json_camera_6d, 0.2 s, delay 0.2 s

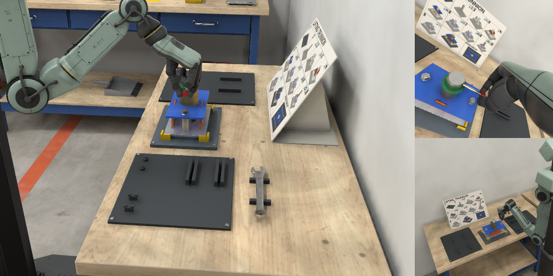R -61 -128 1307, 0 87 49, 99 8 -13, 1, tips 20 42 148, 22 70 150, 8 54 76, -13 51 67. Base. Camera 1512, 1 -88 -47
{"arm": {"position": [-0.061, -0.128, 1.307], "rotation": [0.152, -0.486, 0.860, 0.988, 0.076, -0.131], "gripper": 0.001, "thumb": [0.020, 0.042, 0.148], "index": [0.022, 0.070, 0.150], "middle": [0.008, 0.054, 0.076], "ring": [-0.013, 0.051, 0.067]}, "base": [0.000, 0.000, 0.000]}

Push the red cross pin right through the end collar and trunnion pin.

{"arm": {"position": [-0.060, -0.133, 1.317], "rotation": [0.152, -0.487, 0.860, 0.988, 0.077, -0.131], "gripper": 0.000, "thumb": [0.023, 0.059, 0.143], "index": [0.024, 0.055, 0.144], "middle": [0.008, 0.053, 0.076], "ring": [-0.013, 0.051, 0.068]}, "base": [0.000, 0.000, 0.000]}
